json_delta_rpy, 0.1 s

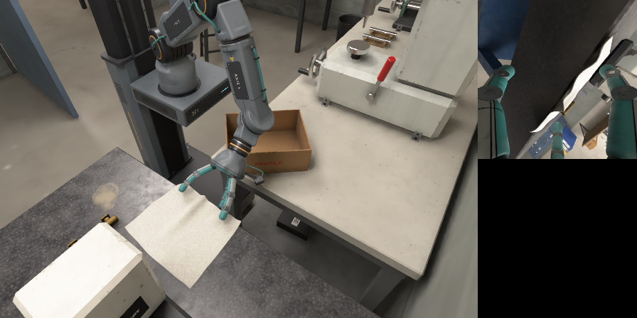R 503 -338 95, -2 -82 -57, -1 -57 82, 142, tips 0 -80 146, 70 40 147, -69 40 147. Camera 866 -655 771, -43 53 -73, 80 60 -3

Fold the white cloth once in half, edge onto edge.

{"arm": {"position": {"x": 0.3, "y": 0.1, "z": -2.3}, "rotation": {"roll": 0.0, "pitch": 0.1, "yaw": -0.3}}}
